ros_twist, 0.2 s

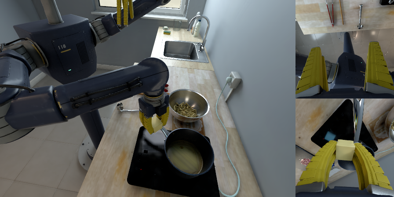R 667 -92 226, 9 5 -100, 37 92 8, 37. L 317 181 478, 0 0 -100, 45 -89 0, 110. Camera 805 -385 675, -38 62 -69, 84 55 4

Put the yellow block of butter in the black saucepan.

right_twist: {linear: {x: 0.156, y: 0.011, z: -0.013}, angular: {x: 0.05, y: -0.02, z: -0.69}}
right_gripper: {position: 0.035}
left_twist: {linear: {x: 0.000, y: 0.000, z: 0.000}, angular: {x: 0.00, y: 0.00, z: 0.00}}
left_gripper: {position: 0.110}
